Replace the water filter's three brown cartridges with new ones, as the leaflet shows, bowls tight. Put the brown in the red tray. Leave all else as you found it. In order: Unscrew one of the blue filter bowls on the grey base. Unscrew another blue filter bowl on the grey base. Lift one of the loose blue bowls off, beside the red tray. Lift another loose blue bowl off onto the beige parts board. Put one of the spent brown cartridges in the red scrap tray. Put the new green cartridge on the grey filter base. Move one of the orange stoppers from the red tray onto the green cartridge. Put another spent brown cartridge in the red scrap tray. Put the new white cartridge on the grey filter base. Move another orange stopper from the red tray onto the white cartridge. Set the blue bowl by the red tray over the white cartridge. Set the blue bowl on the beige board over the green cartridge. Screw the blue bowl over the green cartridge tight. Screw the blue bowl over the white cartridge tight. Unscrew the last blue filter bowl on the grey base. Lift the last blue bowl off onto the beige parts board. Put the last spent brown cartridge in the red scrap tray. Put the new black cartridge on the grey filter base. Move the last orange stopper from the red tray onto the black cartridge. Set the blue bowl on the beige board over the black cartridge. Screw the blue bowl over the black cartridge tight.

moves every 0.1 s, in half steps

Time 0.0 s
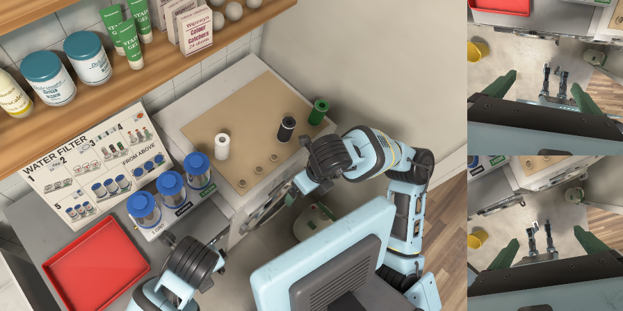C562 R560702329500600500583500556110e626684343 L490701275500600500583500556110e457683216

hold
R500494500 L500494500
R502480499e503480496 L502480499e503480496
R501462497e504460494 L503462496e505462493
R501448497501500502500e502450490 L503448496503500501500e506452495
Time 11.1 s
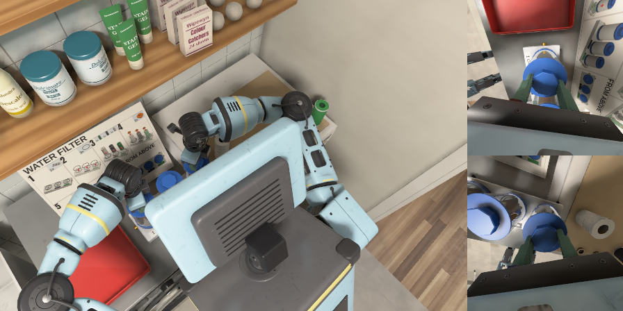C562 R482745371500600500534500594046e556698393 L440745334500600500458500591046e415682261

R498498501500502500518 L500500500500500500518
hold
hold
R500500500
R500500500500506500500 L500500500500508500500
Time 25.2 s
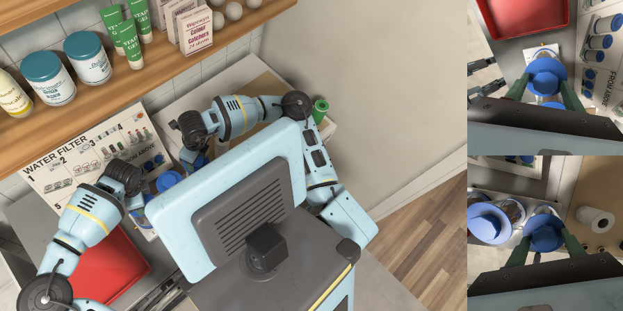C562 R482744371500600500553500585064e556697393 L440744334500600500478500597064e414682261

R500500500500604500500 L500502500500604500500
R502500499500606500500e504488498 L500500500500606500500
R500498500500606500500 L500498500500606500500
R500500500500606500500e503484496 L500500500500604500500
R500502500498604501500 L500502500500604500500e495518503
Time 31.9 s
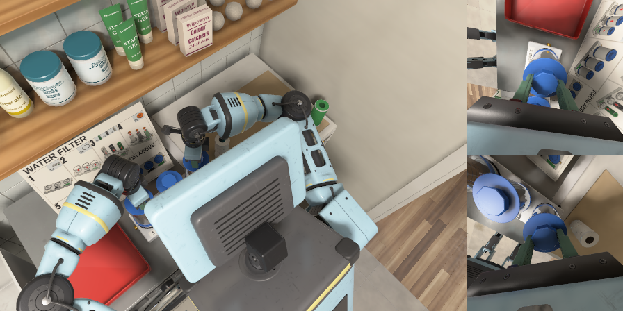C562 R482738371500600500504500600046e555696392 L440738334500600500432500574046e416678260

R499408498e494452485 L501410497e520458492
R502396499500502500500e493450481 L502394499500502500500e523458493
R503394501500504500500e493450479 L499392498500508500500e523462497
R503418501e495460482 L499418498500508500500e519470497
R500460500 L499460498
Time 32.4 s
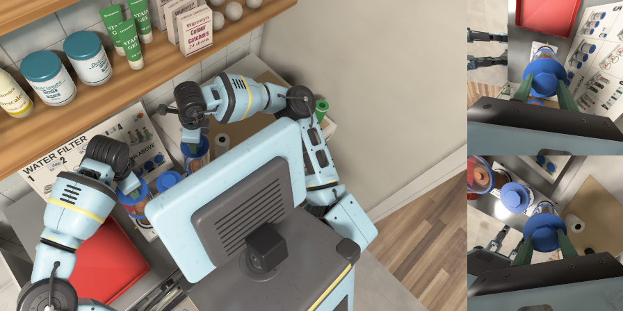C562 R482713371500600500505500600046e553683387 L440712333500600500435500576046e422668259

hold
hold
hold
R531482525500514500500e539478502 L482482469500530500500
R562470551500526500500e570474509 L460470435500560500500
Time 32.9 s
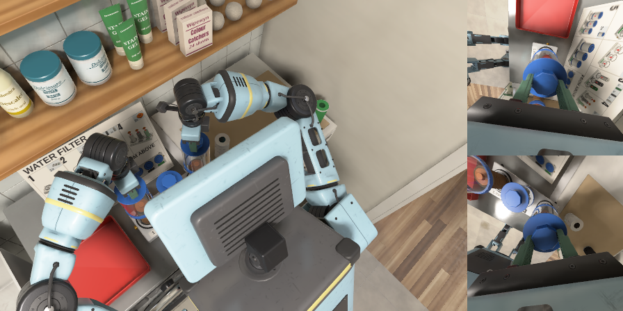C562 R484711373501600500509500600046e556681387 L438711331500600499442501582046e421668257

R579472563501530502500e582488516 L448484417502564499500
R580488564500526500500e579504518 L447510415500558500500
R580500569500524500500e579514518 L444526417498552501500
R581506571500524500500e577518514 L444530417498548501500
R582508568501524497500e574518509 L447532415499546498500
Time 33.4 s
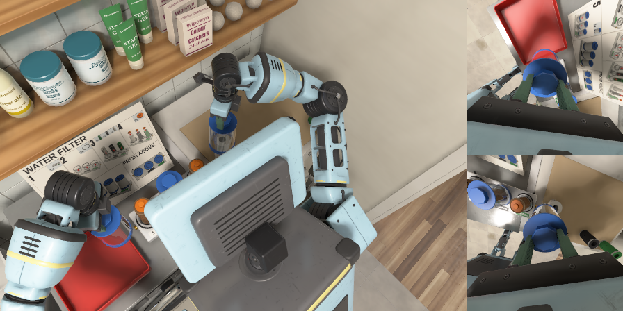C562 R506708391499600500533500594046e578682392 L423713309499600500492500600046e411677235

R581508566501524497500 L449534414499546498500
R578518563500526500500 L447534415500546500500
R572532562500528500500 L445536416498546501500
R565550556500530500500 L447538419498548501500e499550420
R556566548500530500500 L450544420500550500500e507544422
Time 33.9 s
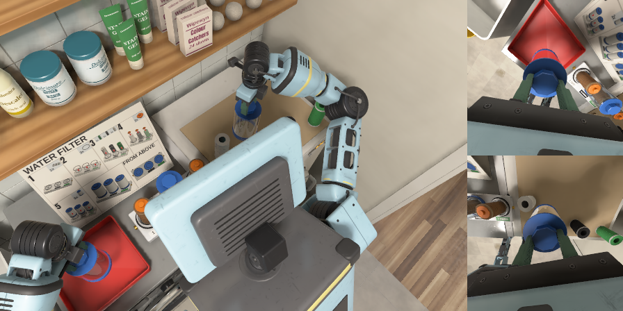C562 R526716408500600500556500583046e596690393 L409723286499600500535500594046e408692212

R540582534500530500500 L452552424499550498500
R526592520500528500500 L457558430500552500500
R513592511500524500500e529532499 L466568448498550501500
R505584506499520498500e520524499 L479574468498542501500
R501568502 L490568485500526500500
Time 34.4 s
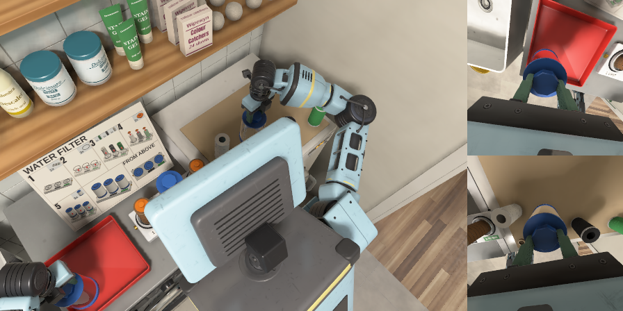C562 R532740413500600500574500567046e605700393 L399740270500600500573501569046e411704196

R502554499500504500500 L497554495
R501530497 L502528499
L503508501
hold
hold
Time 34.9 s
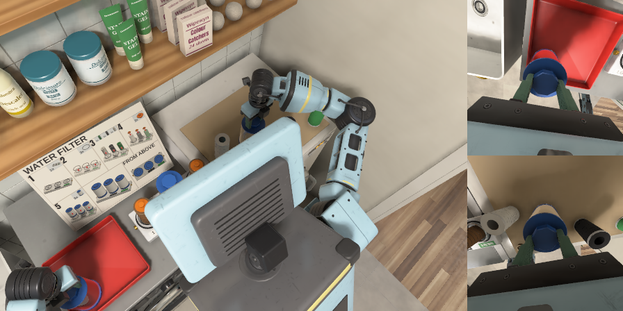C562 R532747413500600500575500566046e606703393 L399748269500600500575500566046e411707194

R500508500 L500508500
R501518502 L500518500
R503524501 L500524500
R500522500 L500522500
R499514498 L502512499
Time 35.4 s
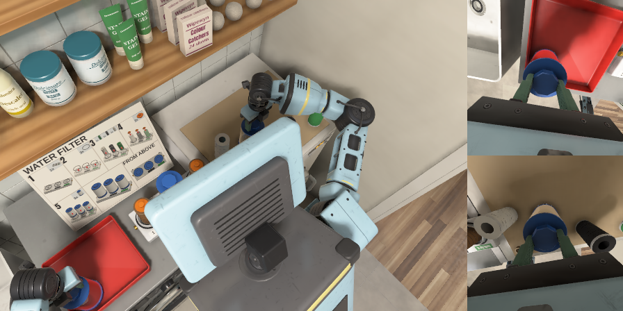C562 R533752414500600500575500566046e607705393 L399753270500600500575500566046e411708194

hold
hold
hold
R500504500500500500534 L500502500499500498528
hold
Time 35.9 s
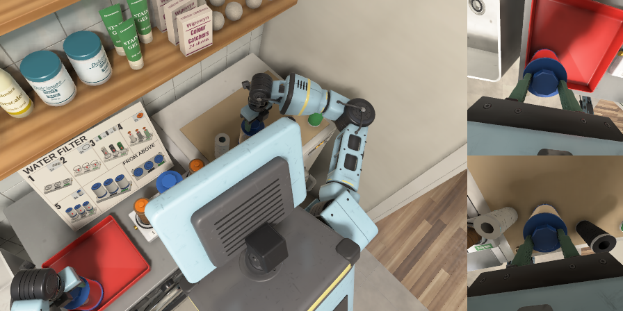C562 R533752413500600500575500566056e607705393 L399753269500600500575500566061e411708194

hold
hold
hold
hold
R500484500 L500486500
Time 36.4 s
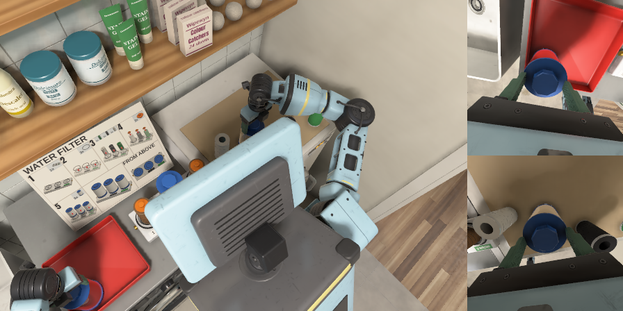C562 R533752413500600500575500566080e607705393 L399753269500600500575500566074e411708194

R503458501501502502500 L500462500
R522448509507508505500 L514448518501504502500
R555460519514520511500 L538450548504508503500
R584476528518526513500 L558462569505510504500e484458556
R600490532518526513500 L567476578504510503500
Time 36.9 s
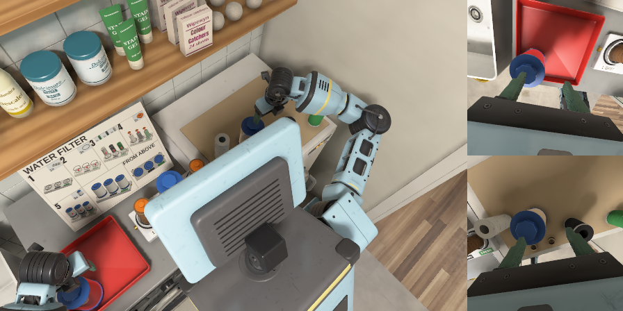C562 R546742418493599511584500554080e618705389 L408742280498600502579500561074e409702201

R605498534520526512500 L569488581504510503500
R605504534521526510500 L569496581504510503500
R607506533521526510500 L568494580504510503500
R607508533520524508500 L569494581505510502500e496468588
R608508534522524507500 L569494581505510502500e501468589
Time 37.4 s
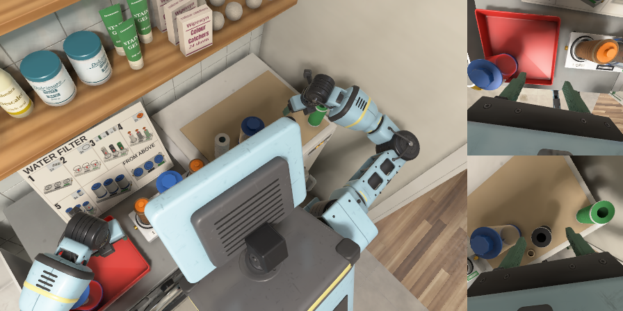C562 R574744427489594532595500533080e641714372 L426740302496600506584501554074e405693223

R607510533522526507500e555540431 L569494581505510502500e506470591
R607512533522526504500e547542431 L568496580505510502500e513474595
R606518531524526503500e541538432 L568496580505510502500e517478595
R591524528521526502500 L569494581505510502500e523478594
R565532521519522502500 L571494581505510502500e530480593
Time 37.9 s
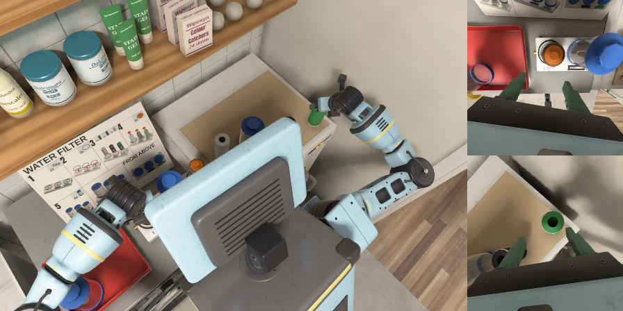C562 R601749435495585553600500509080e654724354 L445738324494599510589501546074e409686249

R536528513513514500500 L570494579505510502500e535484590
R514514506 L567496578505510502500e538490586
L566496581505510502500e544490585
R500500500501500502500 L569496581505510502500e549492583
L569496581505510502500e555494580
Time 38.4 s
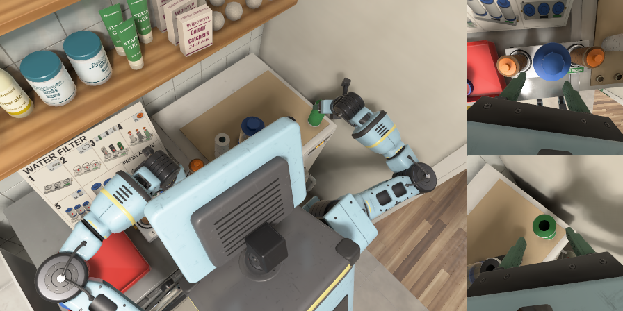C562 R604752436497582557600500505080e655726350 L464737346494599515593500537074e421682273

R500500500500500500500 L569498581505510502500e559496575
L569502581505510502500
L568514580505510502500
L558522569507510501500
L541534549507510501500
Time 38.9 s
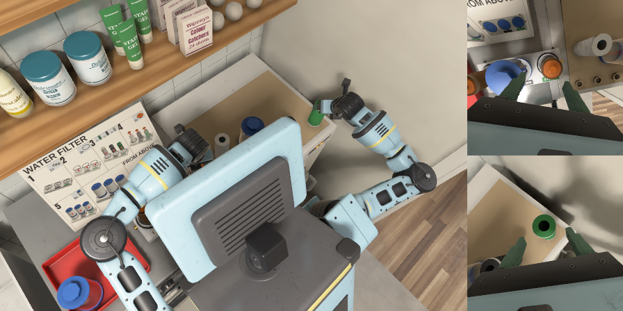C562 R604752437498582556600500505080e655725350 L481740366494598520596500529074e437685292

R499498498 L520532526
L507518510
hold
hold
hold
R499518512 L498524505e501504502
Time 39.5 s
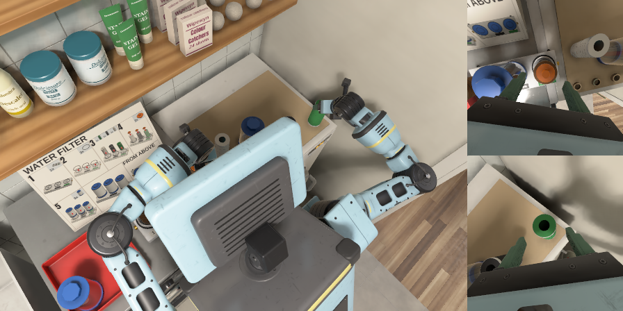C562 R604751436498582557600500505080e655725350 L483744368494598521596500527074e439687295

R499536521 L497550511
R499548530 L497566515
R499550532 L497566515
R499550532 L497556511
R499546530 L497542508
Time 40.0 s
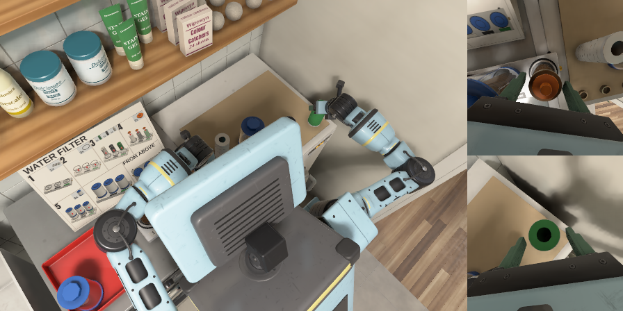C562 R604763444498583556600500505080e654724353 L482759371494598521596500527074e440695298

R500538522 L498522505
R500528518e494504510
R500514509
hold
hold
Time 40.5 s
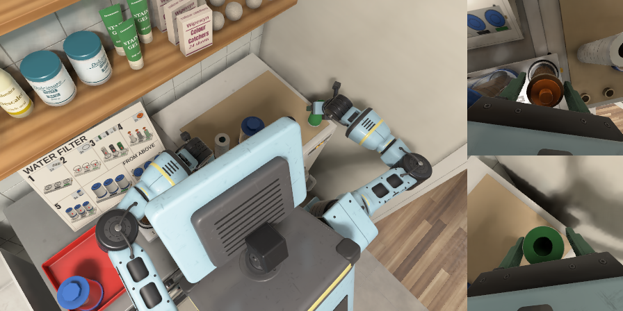C562 R604769448498582557600500505080e652724356 L482762372494598521596500527074e440697299

R502500499
R502500499500500500460 L500500500500502500460
R500500500500500500460 L500500500500502500460
R500500500500500500460 L500500500500500500460
R500500500500500500460 L500500500500498500460
R500500500500500500490 L500500500500500500490
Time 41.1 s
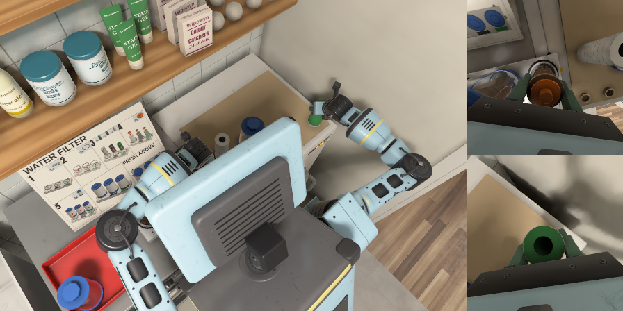C562 R604769448497582557600500505054e653724356 L482762372494598521596500527055e440697299

R500500500500500500490 L500500500500500500490
R500496500500500500490 L500496500500500500490
R500472500 L500478500
R498442501500498500500 L500454500e502474495
R497414499500494500500e498498505 L499434498500498500500e504460491
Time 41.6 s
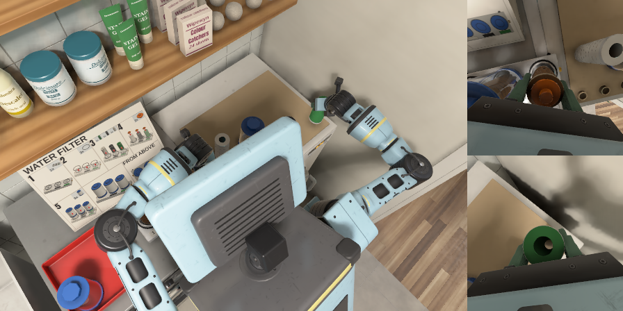C562 R604761448497582556600500506054e653723356 L481755372494598521596500527055e440694298

R494396496500490500500e493498513 L499420498
R485390492500488500500e492496515 L499406498500496500500
R477396490500488500500e490486521 L496400497500494500500
R484438490e492488515 L496436497
R494480496e496498506
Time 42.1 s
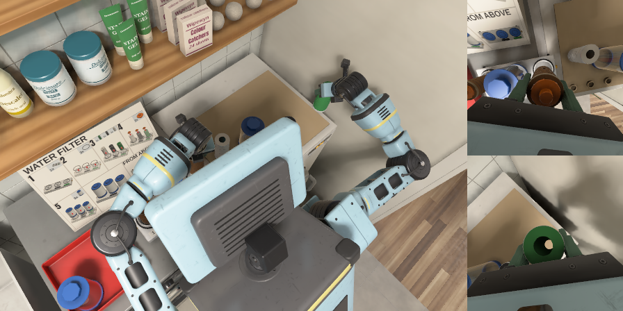C562 R600739445492583556599500514054e650721360 L481735371493598521595500530055e442684296

hold
L503500501
hold
hold
R470468482500492500500 L486456489500498500500
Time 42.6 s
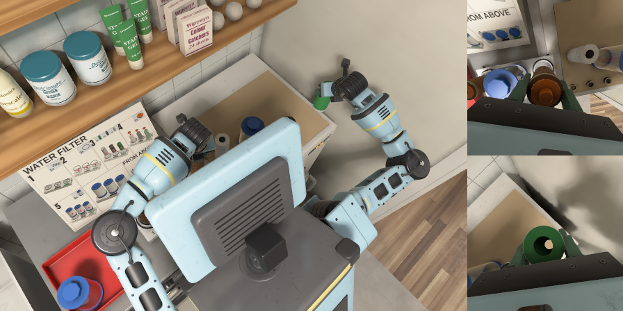C562 R600738445492583556599500515054e650721360 L481735371493598520595500530055e442684296

R438442462500486500500 L470414477500494500500
R418444450500486500500 L449410461500492500500
R410466447500488500500 L432436447500492500500e455468444
R404482444500488500500 L419462438500494500500e440480432
R401490443500490500500 L414482434500494500500e435492426
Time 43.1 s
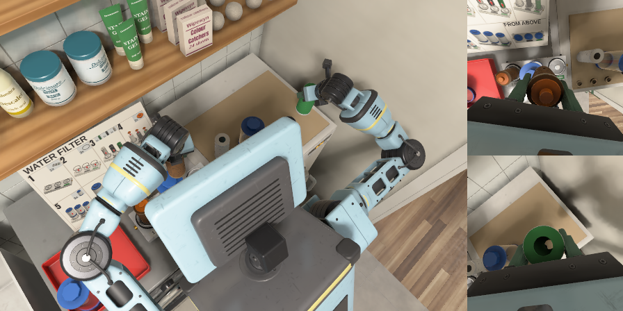C562 R576728432485582555596500527054e646716367 L464717359492598521593500536055e433675283

R403496442498490501500 L412498430499494498500e434504424
R403498442498488501500 L414504429500494500500e439508421
R403498442500488500500 L414510429498494501500e444516421
R404498444500490500500 L413510428498494501500e447522419
R403496442500490500500 L411508429e454518416
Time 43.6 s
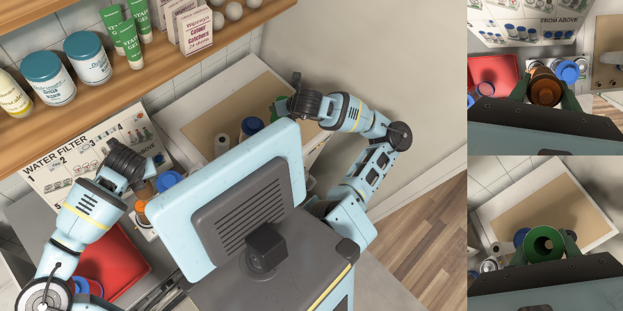C562 R553727418480582553594500535054e635709378 L443719341491598520591500541055e416679261

R402496440500488500500 L411510429500496500500
R403496442500488500500e425456543 L412508430500494500500
R405496443498490501500 L413512432500494500500
R404496441498490501500 L417524435498494501500e478528422
R404496439500488500500 L421540437498494501500e481532424
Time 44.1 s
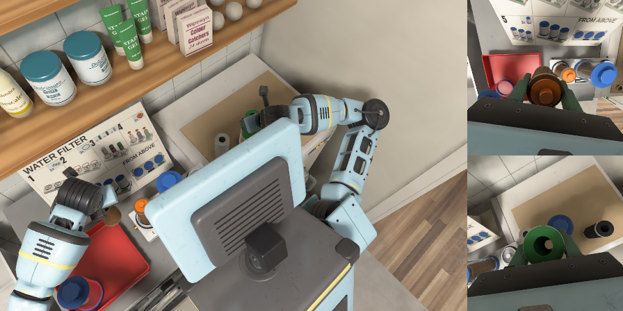C562 R526726402475583551590500544054e613698390 L420723323490598520589500545055e408686239

R403496442500488500500 L429560445500492500500e483542432
R403496442500490500500 L441580452500492500500e486548442
R404496444501490502500 L460594466500494500500e490544458
R405500443501488502500 L477600481500494500500
R408512444498488501500 L491590491500494500500
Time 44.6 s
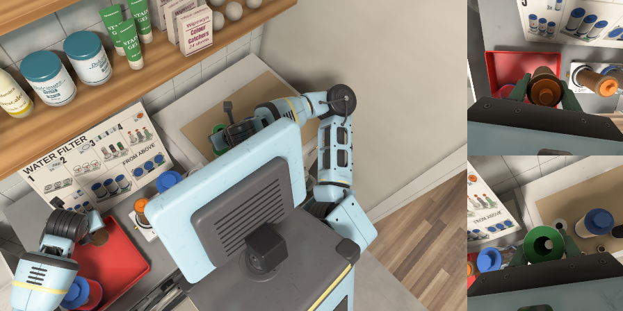C562 R498726384470582548584500554054e585688394 L406747312489598519586500551055e404698225

R412530447498486501500 L498572496
R423554454500486500500 L500538500500498500500
R438576462500486500500 L500512500
R457590473501486502500
R475596482501486502500e474542507
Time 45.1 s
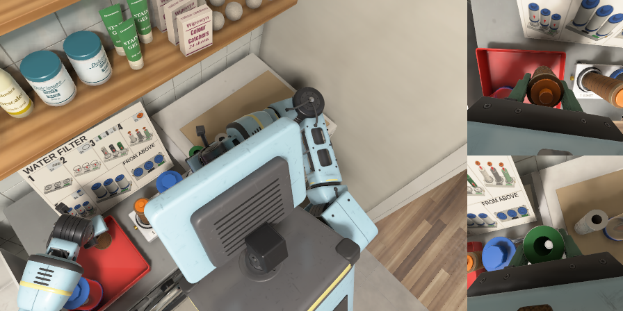C562 R480744374464582544577500564054e564694394 L406755311489598519585500552055e403702224

R489584492500490500500
R499562498
R502534499
hold
hold
hold
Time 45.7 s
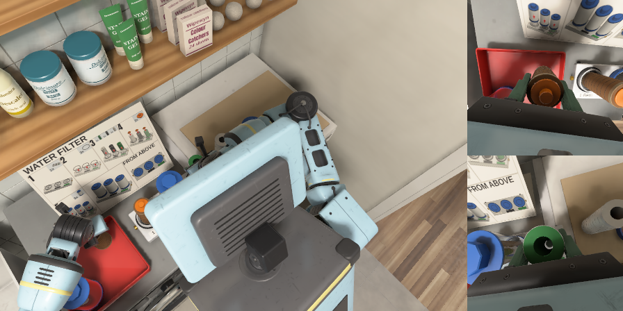C562 R480755373463583543575500566054e562700395 L406755311489598519585500552055e403702224

R499510503 L500518500
R497522504 L500538500
R496528502 L500550500e498512501
R498524501 L500550500e498514501
R500516500 L502540499e498514501
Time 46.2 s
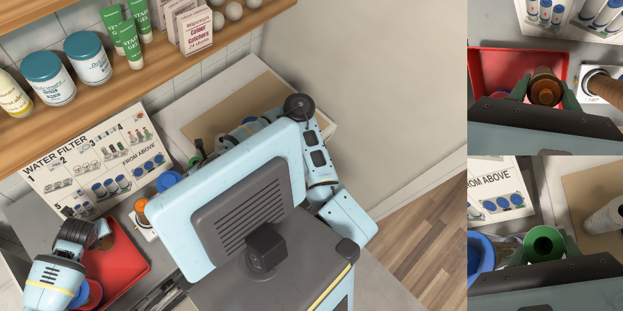C562 R479761374463583543575500566054e561703395 L406764312489598519586500552055e403705225

L501530497e499510503
L500512500
hold
hold
hold
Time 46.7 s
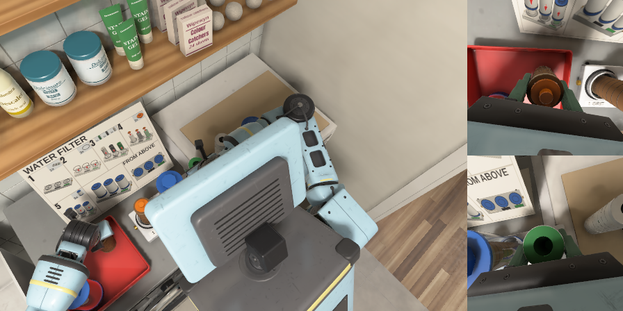C562 R479761374463583543575500566054e561704395 L406768311488598519585500552055e403706225

R500510500 L500502500500500500515
R500518500 L500498500
R500514500 L501478497
L502454495
L503444492
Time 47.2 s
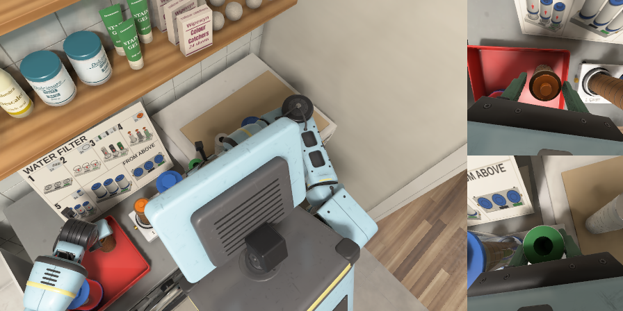C562 R479764374463582543575500566054e561705396 L406762311488598519586500552070e403705224

L504448494
L503468496
hold
hold
L498500501
R500502500498500501526 L500500500500500500460
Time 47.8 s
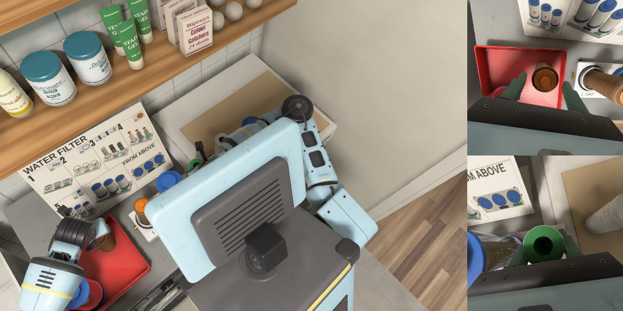C562 R479764374463582543575500566054e561705396 L406756310488598519585500552070e403703223

L500500500500500500460
L500500500500500500460
L500500500500500500460
L500500500500500500460
hold
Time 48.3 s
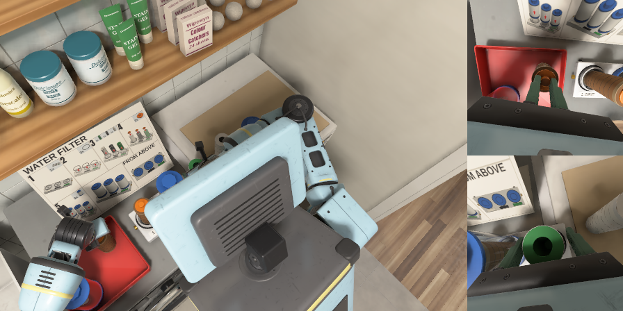C562 R479764374463583542575500566080e561706396 L406756310488598519586500552017e403703223

hold
hold
R500496500 L500496500
R500476500 L500478500
R501450502 L505456506500502500500e504478507
R504424503 L532446526500504500500e504468529
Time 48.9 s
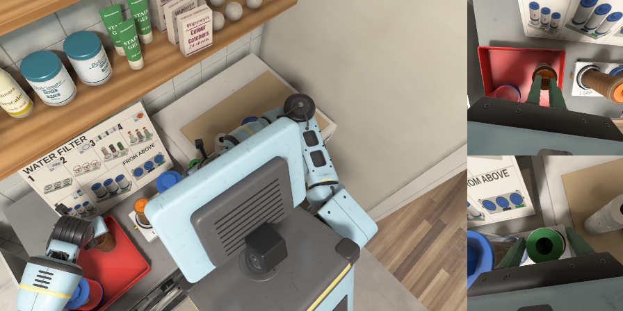C562 R479759374463583542575500566080e562703395 L407752310489598519586500551016e404701224

R505412504 L553448542500506500500e504466552
R505444504 L542470533
R501476502
hold
R497500499
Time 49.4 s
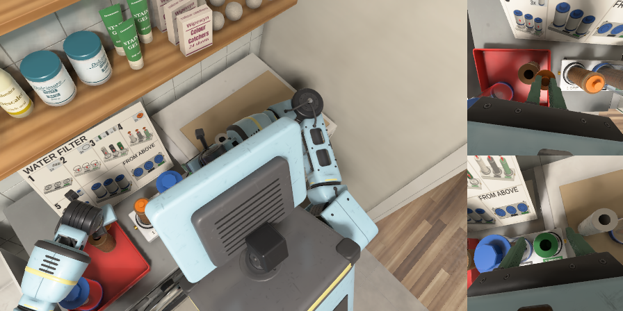C562 R480747374463583542575500566080e564696395 L414745316489598519587500549016e404696231

hold
hold
hold
R500502500 L500500500
hold
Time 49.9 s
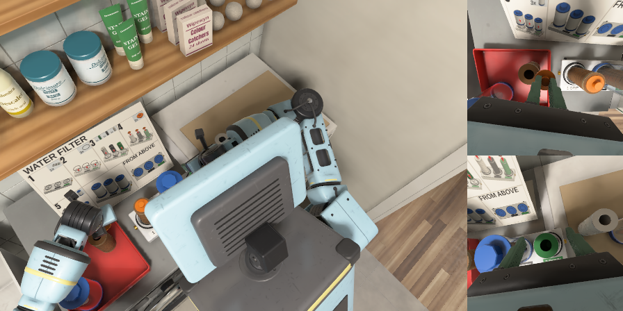C562 R480747375463583542575500566080e564696395 L414745316489598519587500549016e404696231

hold
hold
R532488524 L537486528500504500500
R565480548 L572474557500508500500
R585486560 L591472572498508501500e517466590
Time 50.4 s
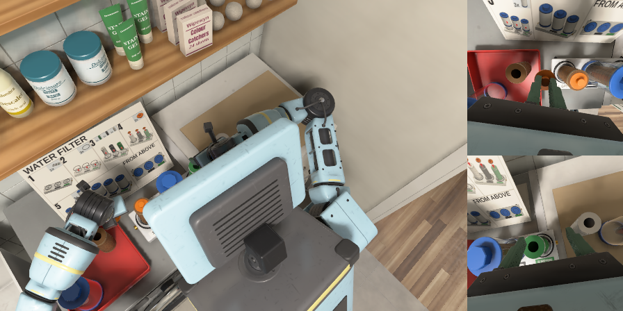C562 R489744381463583542575500566080e573697396 L424741324490598519589500546016e405694238

R587502559 L590476570500506500500e523468589
R580514555 L585478569502506499500e530470588
R576522551 L585482569502508499500e534476588
R560530541 L586478571500508500500e541476589
R539536527 L588480570500508500500e546478584
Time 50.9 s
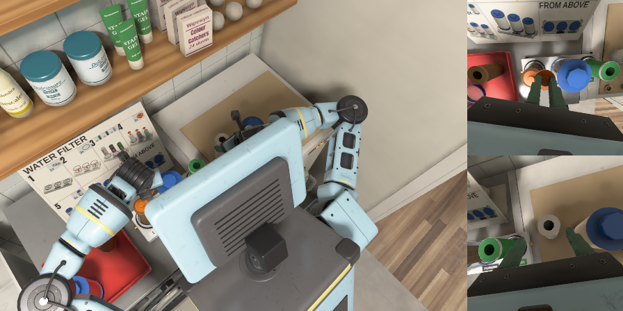C562 R508750394462583542575501566080e601703395 L448735343491598519592501540016e414686263

R517526511 L585478569502508499500
L584480567502506499500
R500500500 L586482566500506500500
L588486570500508500500e572490578
L588498570500510500500e573496572
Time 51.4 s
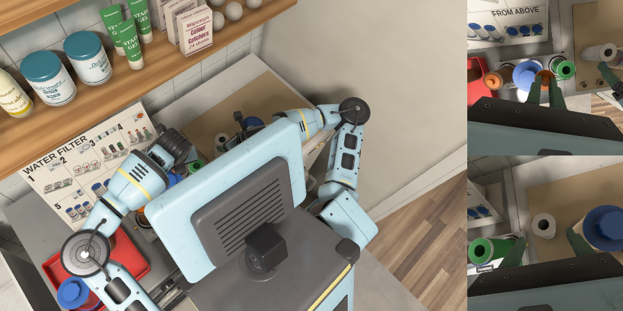C562 R509752395463583542575500566080e604705394 L471731362493598520594500534016e430683285

L581514566502510499500e570506565
L559536548502508499500
L532550526503506501500
L512534510
R499500498 L504512503
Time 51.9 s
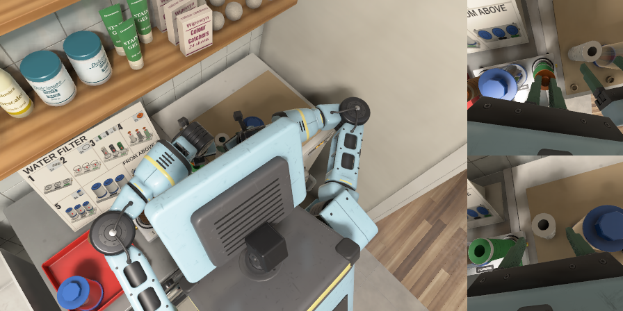C562 R509752395463583542575500566080e604705394 L482739371494597521596500529016e441686296

hold
hold
hold
hold
L497500499
L496500497
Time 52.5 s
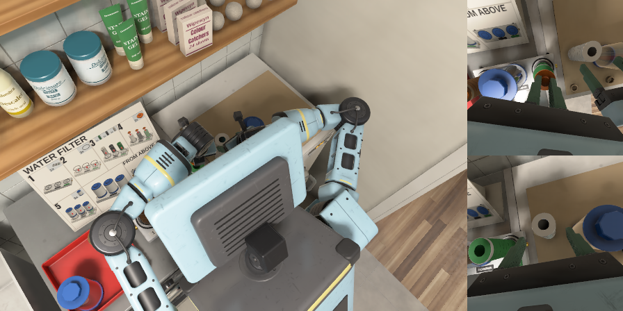C562 R509752395463583542575500566080e604705394 L482739371494597521596500528016e441687296

R497500499
hold
R500500500
hold
L500512500
L499532498
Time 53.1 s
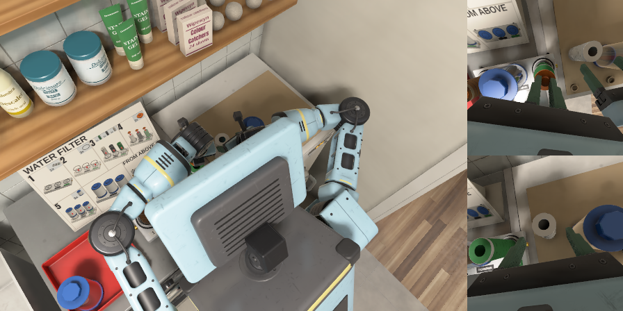C562 R509752395463583542575500566080e603705395 L482740371493597521596500528016e440687296

L497542499
L497536499
L500528500
L502526499
L502520499
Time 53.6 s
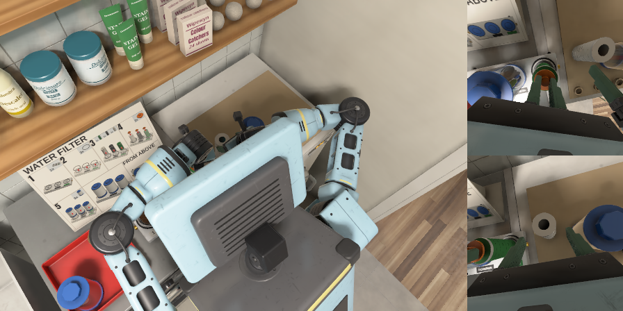C562 R509752395463583542575500566080e603705395 L482749370494598521596500529016e439692297

L500510500
hold
hold
L499502498498500501540
L499502498498500501540
L500502500500500500540
